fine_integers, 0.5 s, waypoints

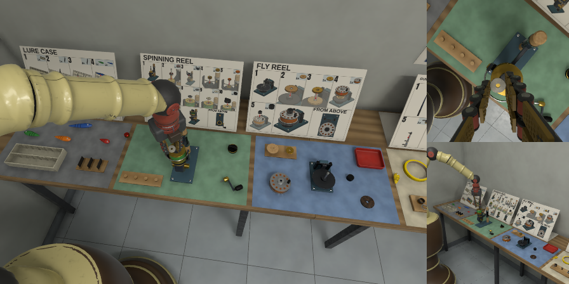R 405 -392 226, 16 8 -98, 40 -92 -1, 23. Base. Camera -58 -470 932, 54 -7 -84, -17 -99 -2
40526,-39178,22620,-30210,-6310,-2624,2346,0,0,0

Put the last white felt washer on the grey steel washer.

40534,-40818,22381,-30916,-5803,-116,1525,-1,-5,-1
